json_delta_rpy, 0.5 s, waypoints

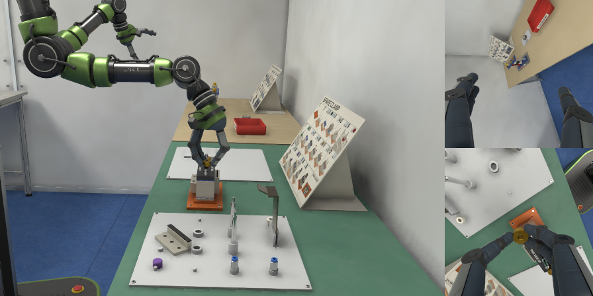R 548 -374 947, 0 -1 -100, -74 67 0, 15, tips 0 -16 145, 12 17 146, -12 16 146. L 468 490 1190, 71 50 -50, -41 -28 -87, 126, tips 0 75 145, 12 -74 147, -12 -74 147. Base. Camera 297 -1366 1282, 27 92 -28, 96 -27 4

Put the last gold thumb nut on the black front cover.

{"right": {"position": {"x": 5.2, "y": 42.2, "z": -14.6}, "rotation": {"roll": 0.4, "pitch": -0.1, "yaw": 12.2}, "grip": 0.00, "thumb": {"thumb_x": 0.0, "thumb_y": 18.3, "thumb_z": -8.4}, "index": {"index_x": 0.0, "index_y": -18.0, "index_z": -8.0}, "middle": {"middle_x": 0.0, "middle_y": -15.9, "middle_z": -6.2}}, "left": {"position": {"x": 0.3, "y": 0.7, "z": -0.6}}, "base": {"forward": 0.1, "left": -0.1, "turn_left": 0.0}}
